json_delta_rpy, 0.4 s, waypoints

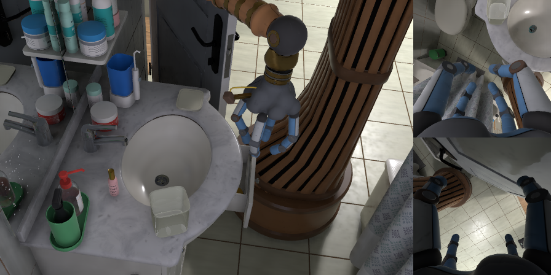R 409 -258 1204, 9 14 -99, 23 -97 -12, 195, tips 0 -110 179, 109 0 179, 0 109 179, -109 0 179. L 245 720 1140, 4 17 -98, 95 -31 -2, 49, tips 0 35 179, 34 0 179, 0 -34 179, -35 0 179. Camera 327 1469 1942, 5 -68 -73, -99 -13 6

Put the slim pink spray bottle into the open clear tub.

{"right": {"position": {"x": 0.5, "y": 0.3, "z": -0.3}}, "left": {"position": {"x": 4.9, "y": 8.7, "z": -8.0}, "rotation": {"roll": 4.2, "pitch": 1.9, "yaw": -1.7}, "thumb": {"thumb_x": 0.0, "thumb_y": 0.1, "thumb_z": 0.0}, "index": {"index_x": 0.4, "index_y": 0.0, "index_z": 0.1}, "middle": {"middle_x": 0.0, "middle_y": -0.4, "middle_z": 0.2}, "ring": {"ring_x": 0.4, "ring_y": 0.0, "ring_z": 0.2}}}
